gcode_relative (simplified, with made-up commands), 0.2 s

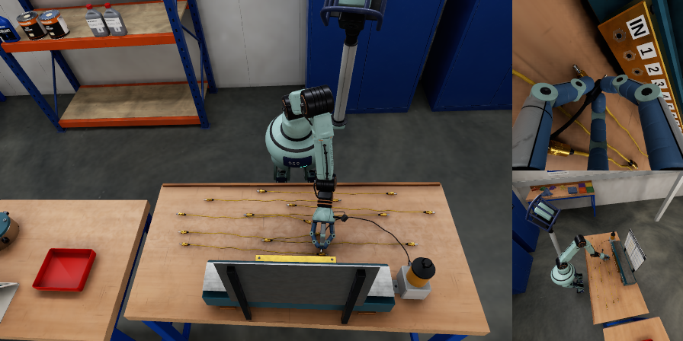R 577 87 42, 85 -10 -52, 16 -89 43, 10, tips 0 -13 146, 11 6 145, -12 8 147. Base. Camera 1204 -18 1310, -62 -11 -78, -6 99 -10

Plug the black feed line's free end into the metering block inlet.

G91 G1 X0.0 Y0.0 Z4.0 A0.0 B0.0 C0.0 S0.0
